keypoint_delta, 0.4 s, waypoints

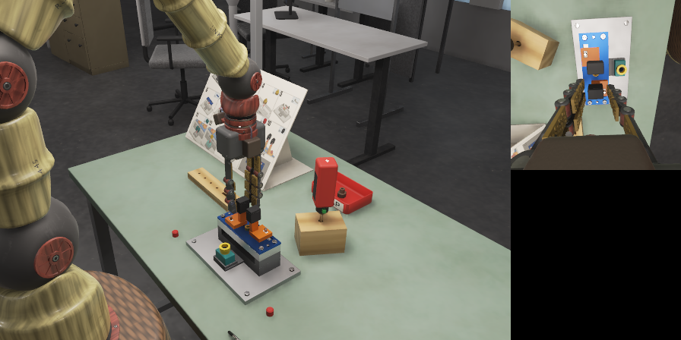R -31 592 872, 0 100 -1, -81 0 -59, 40. Camera 735, 0 51 86, 100 0 0

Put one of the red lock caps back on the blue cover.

R504446491490500495507500506
